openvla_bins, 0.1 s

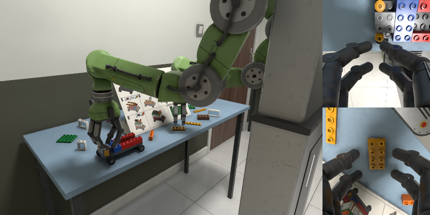R 86 60 989, 0 95 31, -4 31 -95, 45, tips 19 -31 147, 18 31 147, -18 31 147, -18 -31 147. L -179 118 682, 0 95 31, 74 -20 64, 9, tips 19 12 146, 18 -14 146, -18 -12 147, -18 12 147. Base. Camera 413, 0 -95 -31

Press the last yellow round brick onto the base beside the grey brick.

128 128 128 128 128 128 91 128 128 128 128 128 128 128 128 128 128 128 128 128 131 129 128 128 128 3 128 127 128 128 129 128 128 129 128 128 127 128 128 128 128
